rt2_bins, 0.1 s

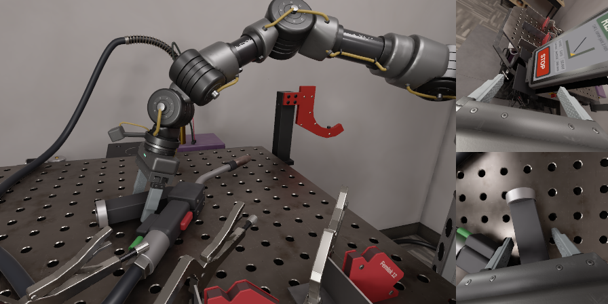R 508 -779 22, 28 -19 -94, -56 -83 0, 78. L 445 -1 237, 37 -72 -59, -70 -63 33, 110. Camera 902 -395 327, -85 -41 -33, -45 90 3

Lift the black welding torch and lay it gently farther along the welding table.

0 128 128 128 128 128 128 167 128 128 128 128 128 128 0
